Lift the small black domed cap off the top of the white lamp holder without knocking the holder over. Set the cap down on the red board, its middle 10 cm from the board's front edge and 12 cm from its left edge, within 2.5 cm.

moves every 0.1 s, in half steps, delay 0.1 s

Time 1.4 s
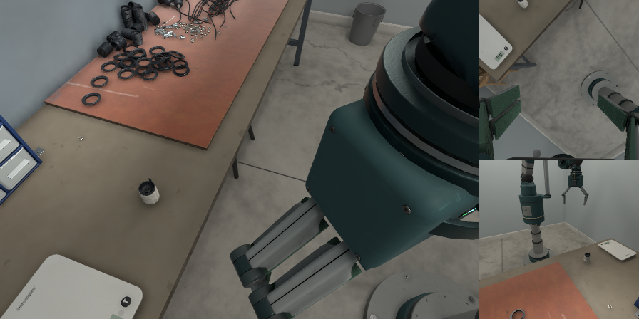C553 R522580270500600500590500544164e630395274

hold
R498500501
R493502505
R487504512
R479504517
R470504523
R464506528500500500489
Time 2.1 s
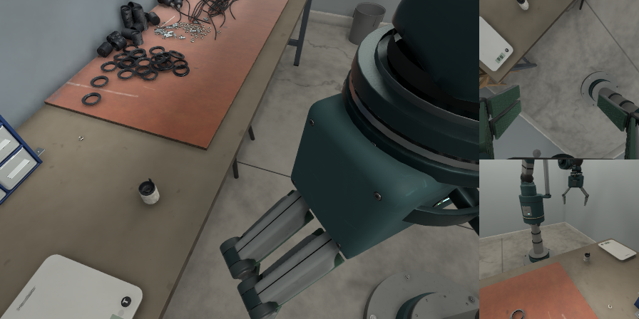C553 R520580272500600500590500544164e628396275

R457508533
R452508535501500502489
R446510542
R441512546501500502489
R438514549
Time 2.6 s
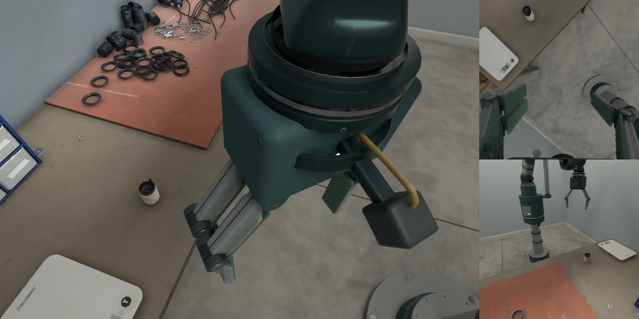C553 R505583283500600499590500544138e616403280

R436514554503500501489
R432514556
R430516557501500502489
R430520557
R426524558503500503489
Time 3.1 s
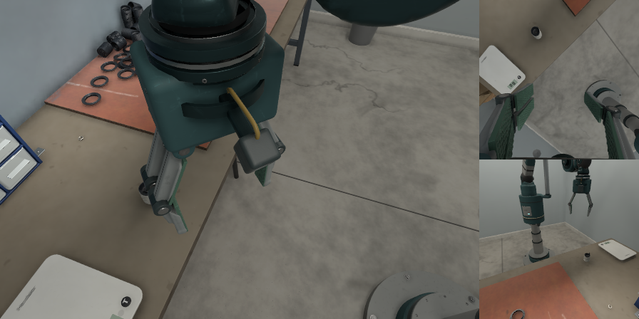C553 R489587297501600499590499544111e604410285

R426526556
R427526554502500504488
R427530554
R429534553502500504489
R432540551
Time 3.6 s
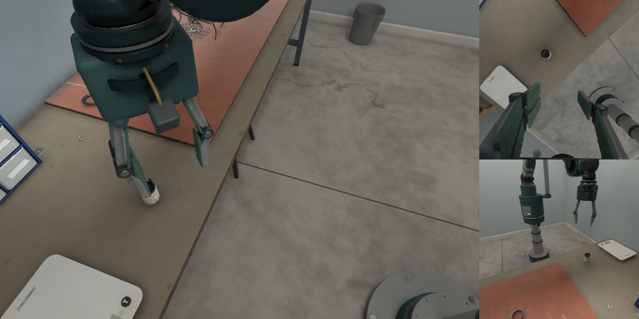C553 R468594312502600499590499544088e589424293

R440544548502500504489
R445548540
R450556537503500503489
R458560530
R470562521
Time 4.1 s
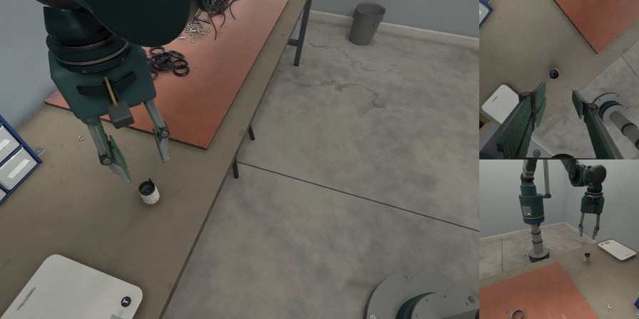C553 R451607325502600499590499544056e575441300

R480558515
R487554510
R491546506
R495536504
R498526501
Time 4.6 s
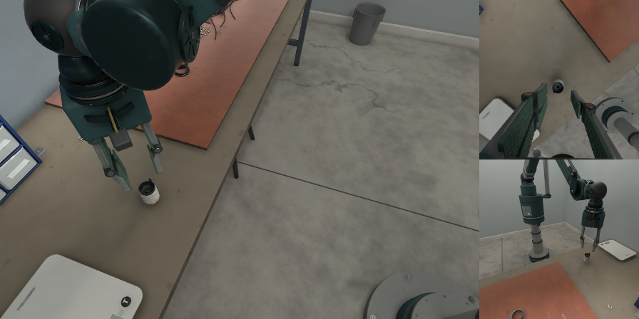C553 R446623329501600500590499544056e567454303

R500518500
R500510500
R500504500
hold
hold
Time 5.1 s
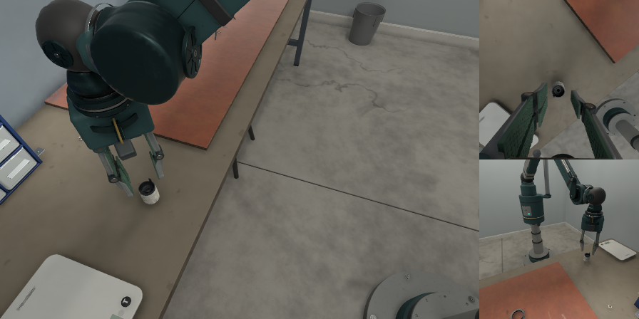C553 R446628329500600500590500544056e566456303

R500500500500500500491
R499502498
R499506498
R499512498
R499518498
R497520499
R497520499
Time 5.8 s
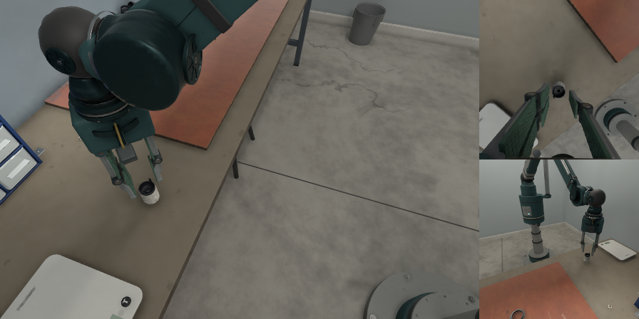C553 R445630329500600500590500544047e565458303

R499520498
R499520498
R500514500
R500508500
R500504500
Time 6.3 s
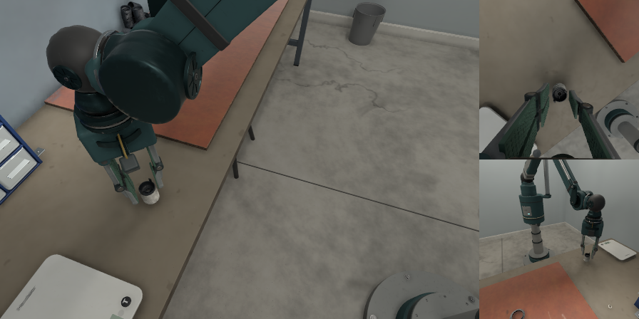C553 R445635329500600500590500544047e563462303

hold
hold
hold
R502498499
R503496501500500500492
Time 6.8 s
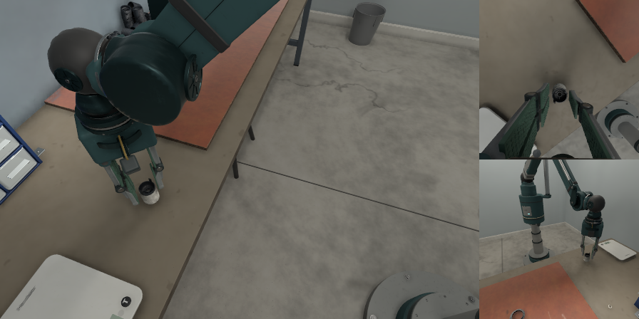C553 R445636329500600500590500544047e562462303

hold
hold
R502500499
hold
R500500500
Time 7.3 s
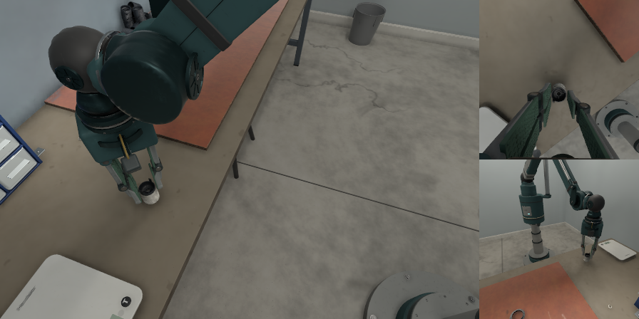C553 R446635329500600500590500544039e563461303

R498500501500500500492
hold
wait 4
R500498500
R500494500
R502488499
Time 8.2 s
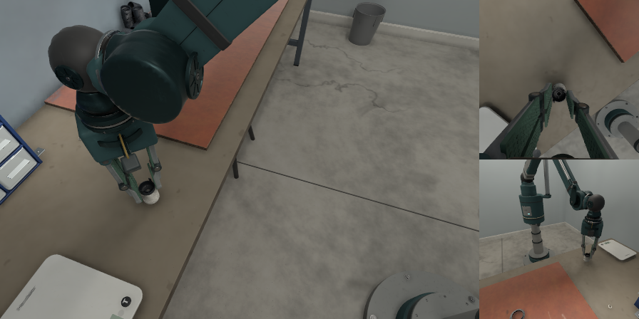C553 R445635329500600500590500544035e563461303

R502482499
R500478500
R501476502
R500478500
R500480500
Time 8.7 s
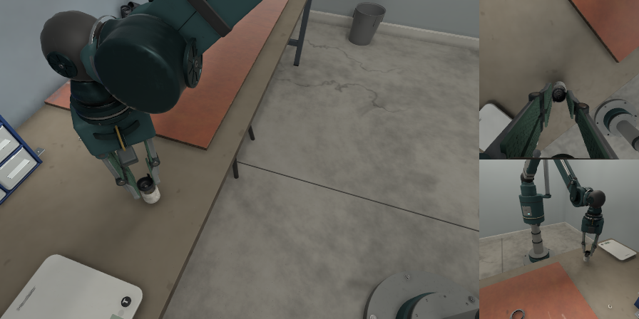C553 R446630329500600500590500544035e565458303

R499486498
R497490499
hold
hold
hold
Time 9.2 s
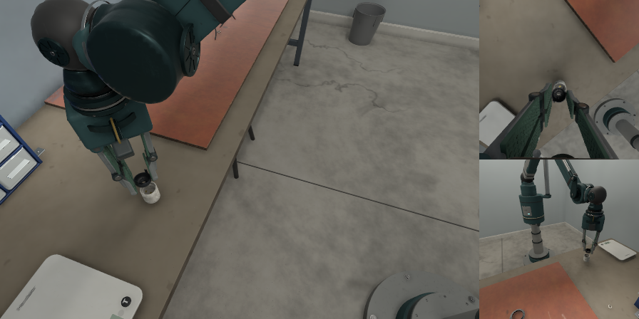C553 R445626329500600500590499544035e566456303

R502498504
R504498509
R505496517
R507492523501500502500
R510490530503500501500
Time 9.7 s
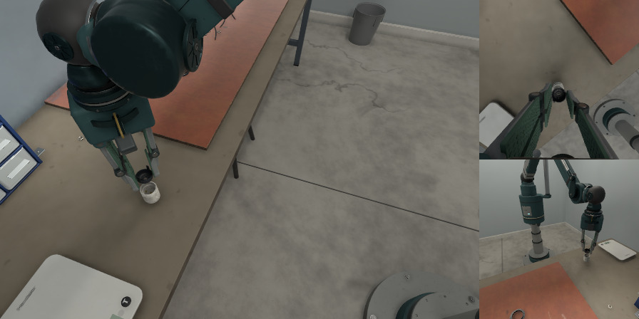C553 R446625332500600500590500544035e567455304

R511492537503500501500
R510492546503500501500
R510492552503500501500
R513492557504502500500
R514494561505502502500
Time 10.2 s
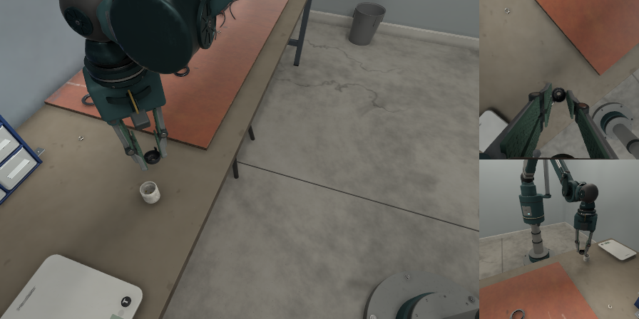C553 R449623344499600502590500544035e569453309

R515494563
R517494564503500501500
R519496568504500500500
R519496568
R519500572504500500500
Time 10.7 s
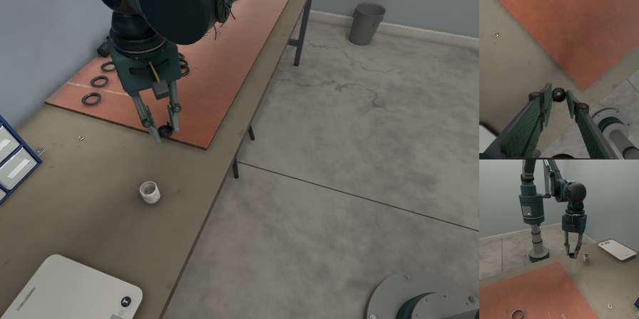C553 R454622364497600505590500543035e573451318

R519502574
R518504575505500502500
R517506573
R515510569
R516514565504500500500
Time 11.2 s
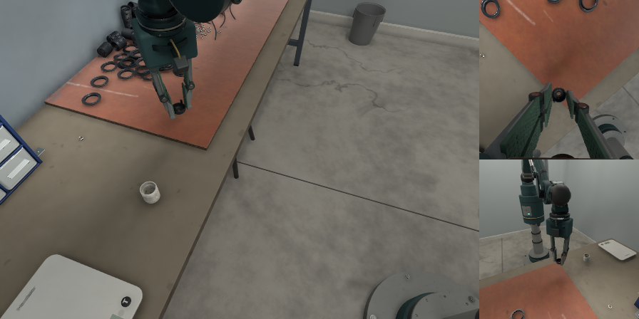C553 R459623383496600507590500544035e575453326

R516520560
R513526553505500502500
R512534545
R510536535
R505538524
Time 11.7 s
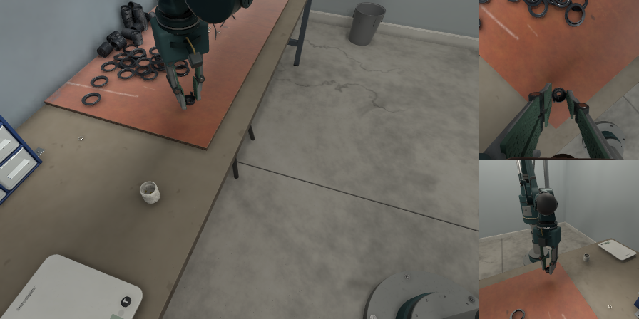C553 R463631399495599509590500544035e575460336

R504538516
R502534510
R502526504
R500518500
R500512500
